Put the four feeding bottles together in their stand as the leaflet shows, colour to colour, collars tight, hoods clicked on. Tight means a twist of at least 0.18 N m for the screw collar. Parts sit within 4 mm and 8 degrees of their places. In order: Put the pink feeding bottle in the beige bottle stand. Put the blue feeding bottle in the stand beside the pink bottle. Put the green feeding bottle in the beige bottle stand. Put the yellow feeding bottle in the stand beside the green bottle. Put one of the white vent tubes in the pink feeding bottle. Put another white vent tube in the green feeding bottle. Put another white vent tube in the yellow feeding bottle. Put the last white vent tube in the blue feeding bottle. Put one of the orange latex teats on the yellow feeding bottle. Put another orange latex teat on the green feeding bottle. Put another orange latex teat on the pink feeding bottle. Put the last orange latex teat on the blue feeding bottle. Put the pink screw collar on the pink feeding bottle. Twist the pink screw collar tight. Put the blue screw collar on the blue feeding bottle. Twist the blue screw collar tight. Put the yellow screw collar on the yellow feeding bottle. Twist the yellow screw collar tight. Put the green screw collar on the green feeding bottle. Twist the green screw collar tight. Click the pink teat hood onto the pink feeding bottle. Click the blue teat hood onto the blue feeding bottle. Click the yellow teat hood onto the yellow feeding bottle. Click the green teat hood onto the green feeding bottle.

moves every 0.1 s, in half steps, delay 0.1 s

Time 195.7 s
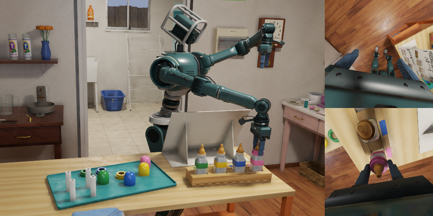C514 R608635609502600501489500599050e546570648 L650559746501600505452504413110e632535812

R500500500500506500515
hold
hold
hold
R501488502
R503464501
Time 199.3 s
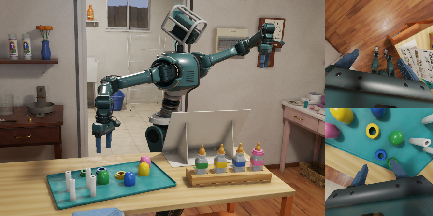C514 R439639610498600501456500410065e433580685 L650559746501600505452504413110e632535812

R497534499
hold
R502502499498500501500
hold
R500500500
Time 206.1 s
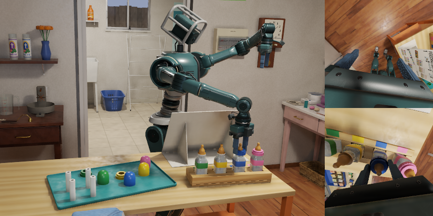C514 R586634608502600499580499559051e522565638 L650559747501600504452504413110e632535812

R500504500500546500500
R500504500500588500500e503494501
R500504500500606500500e504490501
R500504500500610500500
R500504500500612500500
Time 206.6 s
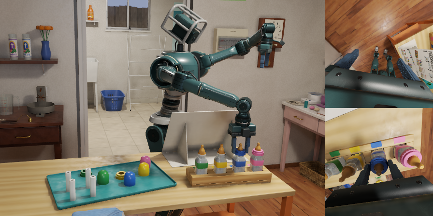C514 R587634609501600498600499509051e523563638 L650559746501600504451504413110e632535812

R500504500500610500500
R500504500500610500500
R500504500501612502500
R502504499501612502500
R500504500500610500500e507492502
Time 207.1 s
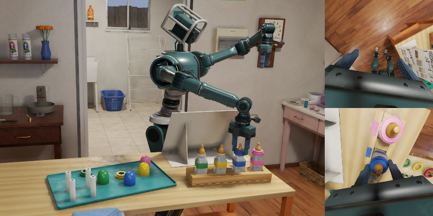C514 R590634609499600498557499418051e523563638 L650559747501600504452504413110e632535812

R500504500500610500500
R500504500500610500500
R499506498500612500500
R499506498500610500500
R499504498500610500500
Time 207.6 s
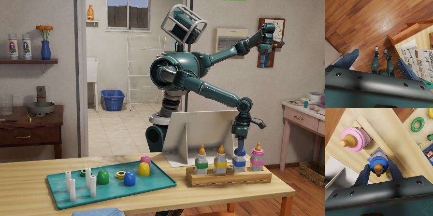C514 R592634606498600500458499409051e524562638 L650559747501600504451504413110e632535812

R499504498500612500500
R500504500500612500500e503492501
R500504500500612500500e503492501
R500504500500610500500e503494501
R498504501500610500500e501492502
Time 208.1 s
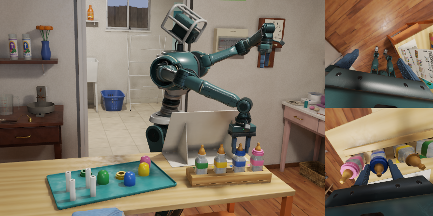C514 R590634604499600502400499492051e525560638 L650558746501600504451504413110e632535812

R498504501500610500500
R497504499500610500500
R499504498500610500500
R500504500500610500500
R500504500500610500500
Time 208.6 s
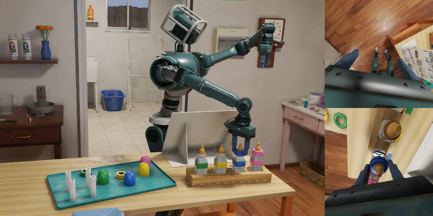C514 R587634604501600502443499582051e525559639 L650559747501600504451504413110e632535812

R500504500500602500500
R500504500500562500500
R500504500500522500500
hold
hold
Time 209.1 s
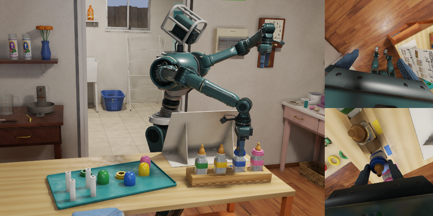C514 R586634605502600501509499600051e525558639 L650559747501600504451504413110e632535812

R500504500500500500514
R500504500500500500511
hold
hold
R500498500500492500500
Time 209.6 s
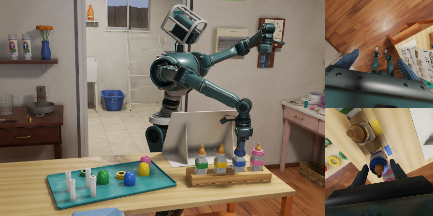C514 R586635605502600501510499600062e525558639 L650559746501600505452504413110e632535812

R500498500500452500500
R500500500500412500500e498498501
R499502498500394500500
R502500499500390500500
R500500500500390500500
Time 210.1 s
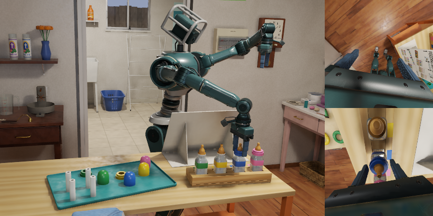C514 R587635604501600502455499590062e525558639 L650559746501600504451504413110e632535812

R500500500499390498500
R499500498500390500500
R500500500500390500500
R501500502500390500500
R500500500500392500500e498498501
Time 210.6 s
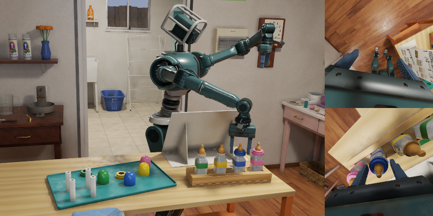C514 R590635604499600502400499506062e524561638 L650559746501600505452504413110e632535812

R500500500500390500500
R500500500500390500500
R500500500500390500500
R500500500500390500500
R500500500500390500500
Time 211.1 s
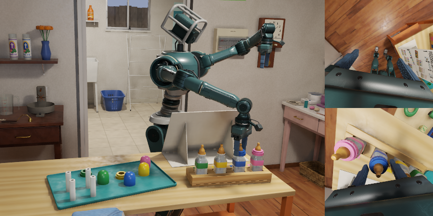C514 R592635606498600501445499417062e524562638 L650559746501600505452504413110e632535812

R500500500500390500500
R500500500500390500500
R502500499500390500500e501498502
R502500499500390500500
R502498499500400500479
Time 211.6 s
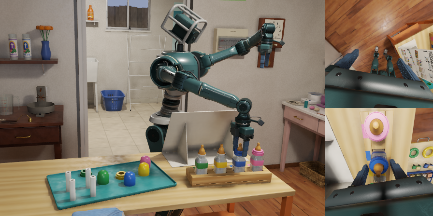C514 R590635608498600498545499411062e523563638 L650559746501600505452504413110e632535812

R498500501502438499500
R498502501500478500500
hold
R499502498500508500500
R499502498500548500500
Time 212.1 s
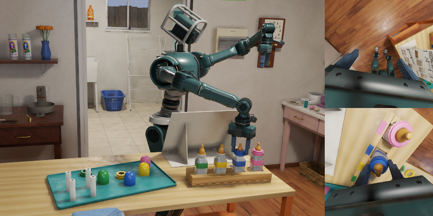C514 R589634609499600498582499442051e523563638 L650559746501600504451504413110e632535812

R500502500500588500500
R500502500500606500500
R502502499500610500500e507492502
R502502499500610500500
R500502500500608500500
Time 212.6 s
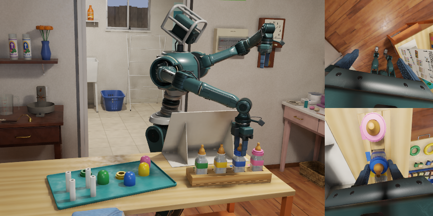C514 R591634608498600499518499402051e523562638 L650559746501600504451504413110e632535812

R499502498500610500500
R499502498500610500500
R500502500500610500500
R500502500500610500500e503494501
R500502500500610500500e505490502
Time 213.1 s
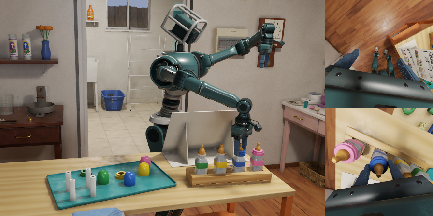C514 R591635605498600501424499435051e524562638 L650559747501600504452504413110e632535812

R500502500500610500500
R502502499500608500500
R502502499500610500500
R502502499499610498500
R502502499499610498500
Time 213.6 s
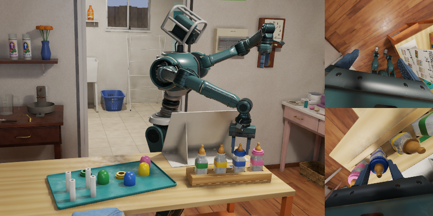C514 R589635603500600502405499533051e525560639 L650559746501600504451504413110e631535812

R502502499500610500500
R501502497500610500500e505490502
R501502497499610498500
R499502498497602499500
R501502497498562501500
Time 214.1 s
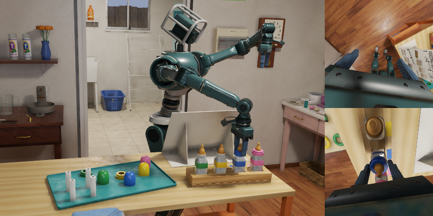C514 R586635605502600502481499598051e526558639 L650559746501600504451504413110e632535812

R501502497500522500500
hold
hold
R499502498497500499514
R499502498497500499512
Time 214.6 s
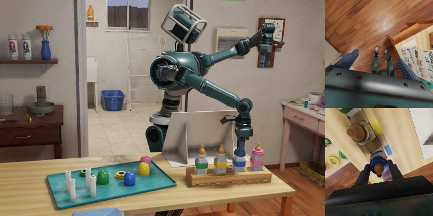C514 R586635605502600501509499600051e526558639 L650559747501600504452504413110e632535812

hold
hold
R501498502500476500500
R500498500500432500500
R500500500500402500500
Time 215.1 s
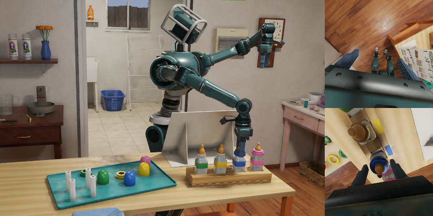C514 R586635605502600500502500600063e525558639 L650559746501600504452504413110e632535812

R500502500501394502500
R500500500500394500500
R500500500500394500500
R498500501500394500500e500498500
R501500502500394500500
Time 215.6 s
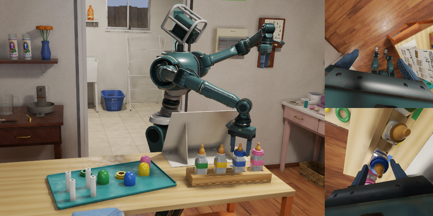C514 R588635603501600502418499558063e524560638 L650559746501600504451504413110e632535812

R501498502500394500500
R500500500500394500500
R500500500500394500500
R500500500500392500500
R500500500500392500500
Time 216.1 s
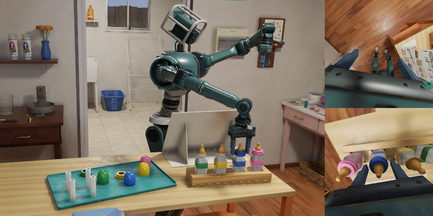C514 R591635604498600502408499461063e524561638 L650559746501600505451504413110e632535812

R499500498500394500500
R500500500500394500500
R499500498500394500500e498500501
R499502498500394500500e500498500
R500500500500394500500
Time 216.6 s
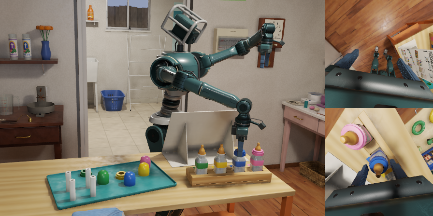C514 R591635607497600500485499401063e524562638 L650559746501600505452504413110e632535812

R500500500500420500500
R500502500502462499500
hold
R500500500500500500500
R500500500500500500478
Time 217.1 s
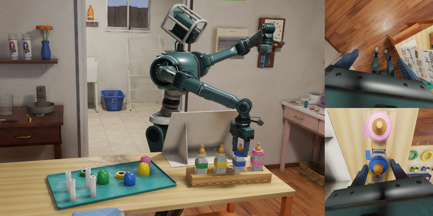C514 R590635608498600499542500409063e523563638 L650559746501600505452504413110e632535812

hold
hold
hold
hold
hold
R500500500500526500500
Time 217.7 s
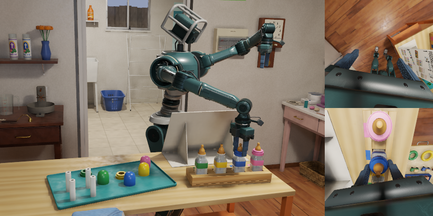C514 R590635608498600499542500409051e523563638 L650559746501600504452504413110e632535812

R500500500500570500500
R500500500500600500500
R500500500500608500500
R500500500498610501500e503492501
R500500500498610501500e504490501
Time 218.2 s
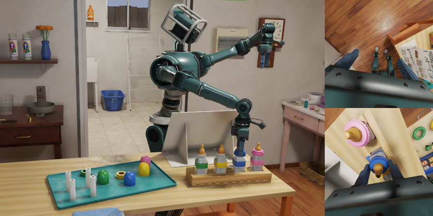C514 R591635607498600501477500403051e523563638 L650559746501600505451504413110e632535812

R500500500500608500500e503492501
R500500500500610500500
R502500499498610501500
R502500499498610501500
R500500500500610500500
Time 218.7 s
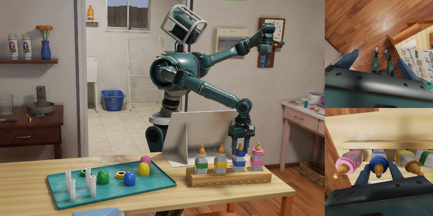C514 R590635604499600502404499471051e524561638 L650559746501600505451504413110e632535812

R500500500500610500500
R502500499500610500500
R502500499500608500500e505490502
R502500499498610501500
R502500499497610499500
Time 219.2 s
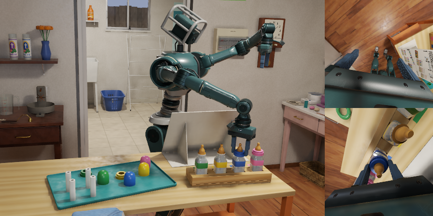C514 R588635604501600502427499568051e525560639 L650559746501600505451504413110e632535812

R499500498499584498500
R499500498499542498500
R499500498500512500500
hold
hold
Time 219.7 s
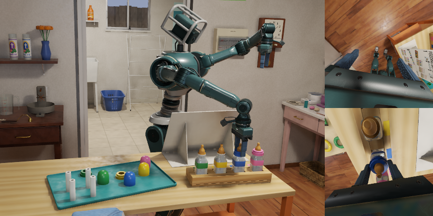C514 R587635605502600501477499597050e525559639 L650559746501600505452504413110e632535812

R500500500500530500500
R499500498500552500500
R500500500500540500500
hold
R500500500500508500500
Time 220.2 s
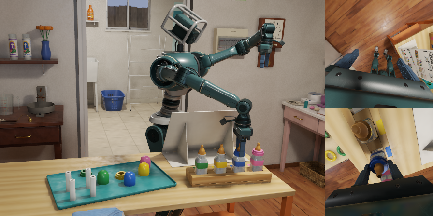C514 R586635605502600501500499600051e525559639 L650559746501600504452504413110e632535812

hold
R500500500500506500515
hold
hold
hold
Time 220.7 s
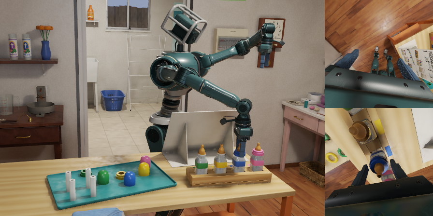C514 R586635605502600501503499600066e525558639 L650559746501600505451504413110e632535812

R500496500500500500500
R500474500
R497450499
R482434498500494500500
R458430496500484500500
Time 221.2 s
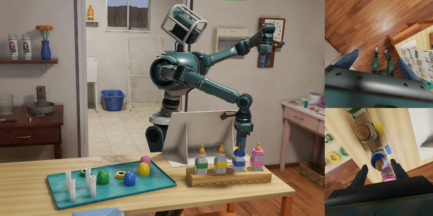C514 R585628605502600500502499600066e524556639 L650559746501600505452504413110e632535812

R421444494500468500500
R387464491500452500500
R374484491501440502500
R377496494501432502500
R384504496501428502500
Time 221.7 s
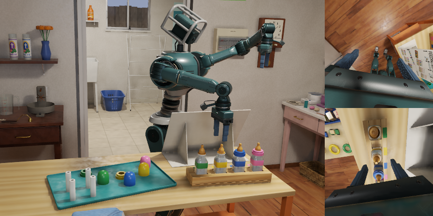C514 R560617602502600501462500592066e498553637 L650559746501600504451504413110e632535812

R391508498500428500500
R397512496500430500500
R399514495501430502500
R403512496501428502500
R405510495501430502500
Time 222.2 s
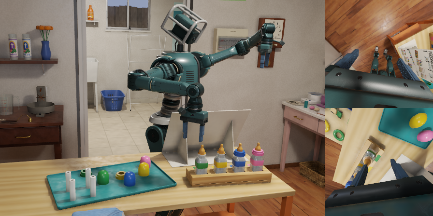C514 R532619601501600502412500547066e471565643 L650559746501600504451504413110e632535812

R405510495501430502500
R403510496501428502500e445544543
R402510494500428500500e450544545
R402510494500430500500e455534546
R398512493500428500500e458526544
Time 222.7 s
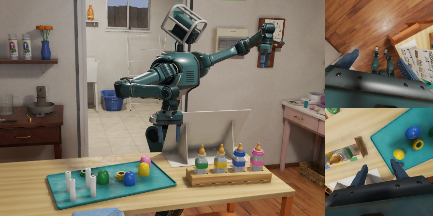C514 R508622600500600502402500482066e454577654 L650559746501600504451504413110e632535812

R396516494499428503500e461522546
R389522492498428501500e463518545
R383530492500430500500e465512546
R384544494501438502500e470510542
R391558496501448502500e477508536
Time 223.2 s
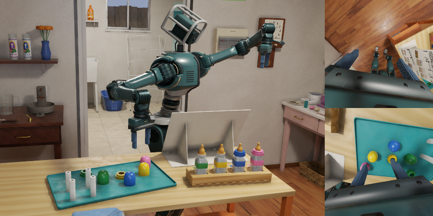C514 R478628600499600501434500425066e444582667 L650559746501600504451504413110e632535812

R416568496500464500500e487510524
R444570496498476501500e496512514
R470560498498488501500e500512506
R487546500500496500500e501510502
R496524501e502506499
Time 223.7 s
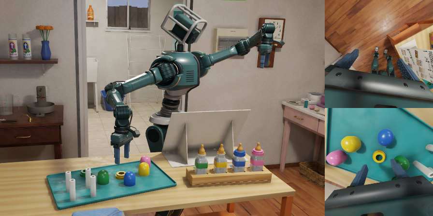C514 R461646600498600501455500411066e441585673 L650559746501600505452504413110e632535812

R500506500
hold
hold
R500504500498480501500
R500508500500462500500
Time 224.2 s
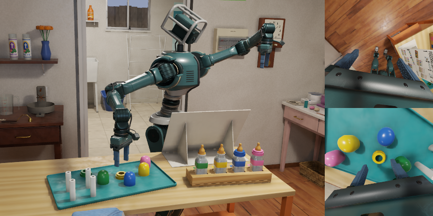C514 R460648600498600500457500410066e441586673 L650559746501600505451504413110e632535812

R498512501500456500500e501500497
R498520501500458500500e502506499
R498544501500474500500e506512498
R500564500e511518494
R499560503e511516494
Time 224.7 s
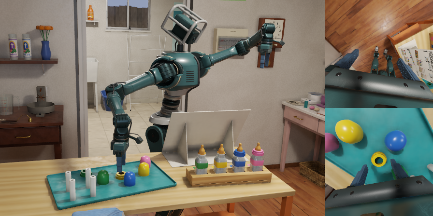C514 R460656601498600500488499401066e441587673 L650559747501600504452504413110e632535812

R501542502500500500476e508512497
R500520500
R500504500
hold
hold
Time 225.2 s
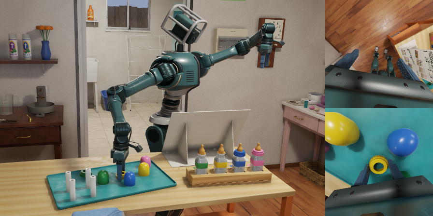C514 R460663602498600500488500401052e443589671 L650559746501600505452504413110e632535812

hold
R500476500
R502448499
R509418501500496500500e486478507
R522396501500492500500e487476507
R545392501501482502500e494472496
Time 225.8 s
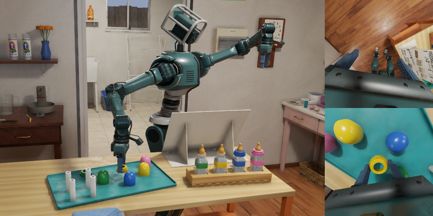C514 R461653602498600499489499401051e441586673 L650559746501600505452504413110e632535812

R572398500501468502500e506472481
R596416502502454499500e516476467
R613434501502442499500e525476457
R613456503502434499500e532480453
R611468503500430500500e536478451
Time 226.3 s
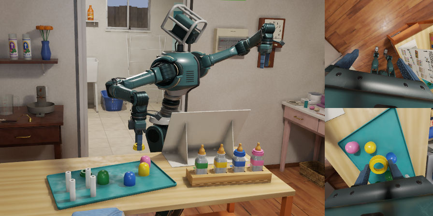C514 R481628603498600499524499403051e443579667 L650559746501600505452504413110e632535812

R603476504500430500500e539478453
R598478502502432499500e542478456
R596482502502432499500e544476457
R594484501499432498500e547474458
R593486499499432498500
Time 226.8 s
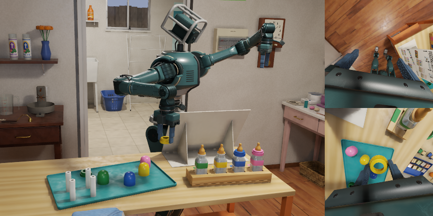C514 R508620604499600498579500439051e454572654 L650559746501600504451504413110e632535812

R595486499500430500500
R594486501500430500500
R594482503500432500500
R600484501500432500500
R610486500499432498500
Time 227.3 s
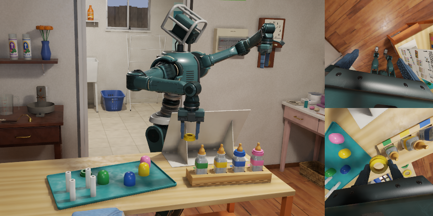C514 R532616604500600498600500501051e471564643 L650559746501600505451504413110e632535812

R611490503499436498500
R609494504500444500500e595472481
R589506505500460500500e583480488
R565520503499474498500e559492494
R532546501499488498500e533506497
